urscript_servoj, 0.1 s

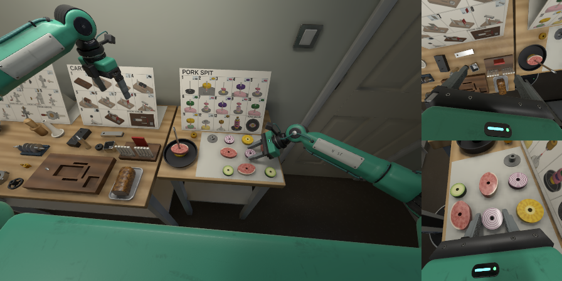R joints 50 51 -70 101 -79 53 -59, 543 -147 25, -1 71 -71, 100 1 0, 49. L joints 91 60 -77 94 91 -104 15, 600 403 283, 0 0 -100, -33 -94 0, 110. Torso joints 699. Base. Head 5 52. Camera 131 6 623, 62 5 -79, 8 -100 0
servoj([0.8723, 0.8913, -1.2269, 1.7572, -1.3741, 0.9196, -1.0227]) # right
rq_move(141) # right
servoj([1.5855, 1.0475, -1.3467, 1.6374, 1.5947, -1.8074, 0.2559]) # left
rq_move(0) # left
set_torso([0.699])
set_base([0.000, 0.000, 0.0000])
set_head([0.0789, 0.9013])

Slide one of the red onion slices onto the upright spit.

servoj([0.9035, 0.9020, -1.2166, 1.7934, -1.3735, 0.9423, -0.9761]) # right
rq_move(154) # right
set_base([0.000, 0.000, 0.0004])
